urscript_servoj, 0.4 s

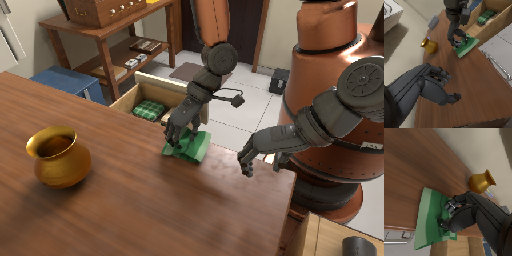R joints 40 41 4 132 12 -41 -30, 378 -359 876, -2 1 -100, 89 -46 -2, 26, tips 13 22 103, 18 60 105, 4 61 104, -10 60 102. L joints -29 59 -3 99 66 13 -110, 437 -162 953, -1 0 -100, -29 96 0, 36, tips 12 -15 104, 17 -64 105, 3 -64 105, -11 -64 102. Torso joints 206. Camera 763 -144 1319, -66 -34 -67, -45 89 -1
servoj([0.7025, 0.7128, 0.0731, 2.2960, 0.2155, -0.7148, -0.5211]) # right
rq_move(172) # right
set_thumb([0.013, 0.022, 0.103]) # right
set_index([0.018, 0.060, 0.105]) # right
set_middle([0.004, 0.061, 0.104]) # right
set_ring([-0.010, 0.060, 0.102]) # right
servoj([-0.5144, 1.0351, -0.0573, 1.7320, 1.1526, 0.2264, -1.9213]) # left
rq_move(140) # left
set_thumb([0.012, -0.015, 0.104]) # left
set_index([0.017, -0.064, 0.105]) # left
set_middle([0.003, -0.064, 0.105]) # left
set_ring([-0.011, -0.064, 0.102]) # left
set_torso([0.206])

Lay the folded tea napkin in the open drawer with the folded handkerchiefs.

servoj([0.6852, 0.7242, 0.0643, 2.2942, 0.2772, -0.7374, -0.5087]) # right
rq_move(176) # right
set_thumb([0.013, 0.021, 0.104]) # right
set_index([0.018, 0.058, 0.104]) # right
set_middle([0.004, 0.059, 0.105]) # right
set_ring([-0.010, 0.053, 0.102]) # right
servoj([-0.5163, 1.0359, -0.0593, 1.7306, 1.1519, 0.2278, -1.9189]) # left
rq_move(139) # left
set_middle([0.003, -0.063, 0.105]) # left
set_ring([-0.011, -0.063, 0.102]) # left
